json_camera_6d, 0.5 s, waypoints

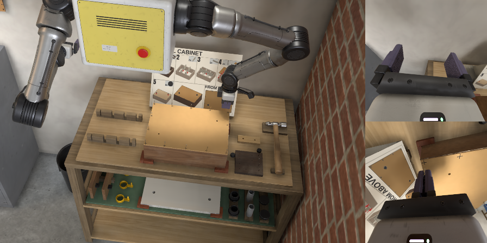R 199 -75 1799, -5 69 72, -11 72 -69, 2. L -505 -344 1698, 5 -56 83, 99 15 4, 94. Base. Camera 1416, 5 -69 -73
{"right": {"position": [0.199, -0.075, 1.799], "rotation": [0.992, 0.117, -0.036, -0.110, 0.716, -0.689], "gripper": 0.002}, "left": {"position": [-0.505, -0.344, 1.698], "rotation": [0.152, -0.816, -0.558, 0.987, 0.155, 0.041], "gripper": 0.094}, "base": [0.000, 0.000, 0.000]}

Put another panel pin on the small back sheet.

{"right": {"position": [0.198, -0.067, 1.809], "rotation": [0.992, 0.117, -0.037, -0.110, 0.717, -0.688], "gripper": 0.000}, "left": {"position": [-0.505, -0.343, 1.698], "rotation": [0.151, -0.816, -0.557, 0.987, 0.155, 0.040], "gripper": 0.094}, "base": [0.000, 0.000, 0.000]}
